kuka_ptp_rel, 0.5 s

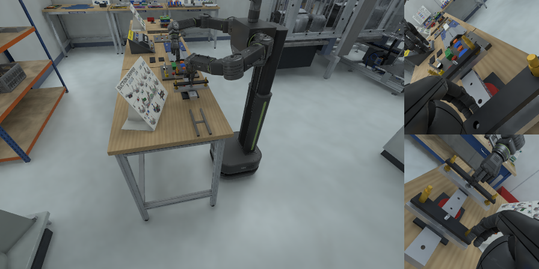R joints 85 65 -86 98 119 -68 -59, 485 -247 1072, 0 0 -100, 8 100 0, 51, tips 12 7 105, 19 71 105, 5 72 105, -9 34 55, -18 34 49. L joints 87 43 -100 110 103 -44 -32, 443 47 1015, 1 -2 -100, -1 100 -2, 27, tips 13 -19 104, 19 -59 105, 6 -59 105, -9 -36 47, -18 -35 43. Torso joints 804. Base. Camera 655 1177 1595, -19 -71 -67, -97 23 2

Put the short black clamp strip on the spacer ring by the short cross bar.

R: GRIP(51.8)
L: PTP_REL {A1 -0.84, A2 -0.01, A3 -0.29, A4 -0.20, A5 -0.64, A6 0.59, A7 -0.31}
L: GRIP(12.3)
